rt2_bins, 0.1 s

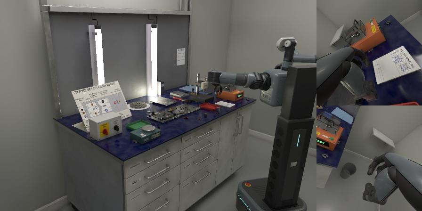R 511 -318 252, 0 1 -100, 98 18 1, 10, tips 17 28 108, 26 65 109, 6 44 75, -13 40 67. L 527 271 94, 0 -1 -100, -71 70 -1, 23, tips 17 -19 108, 26 -73 109, 6 -44 75, -13 -40 67. Base. Camera -1495 1313 733, 92 -23 -32, -24 -97 0

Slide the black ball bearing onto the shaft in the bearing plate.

0 128 128 128 128 128 128 228 128 128 128 128 128 128 128 128 128 128 128 128 131 110 129 128 128 119 195 128 128 128 128 128 128 128 128 128 128 128 128 128 128 128
